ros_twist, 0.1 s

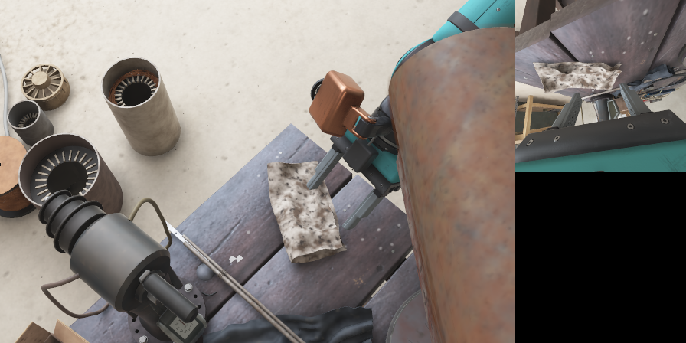R 737 -880 664, 44 -57 -70, 80 61 0, 70. Camera 1114 -911 1555, -43 -8 -90, -1 100 -9

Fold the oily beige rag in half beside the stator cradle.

twist: {linear: {x: -0.162, y: 0.086, z: 0.116}, angular: {x: 0.09, y: 0.05, z: 0.22}}
gripper: {position: 0.089}
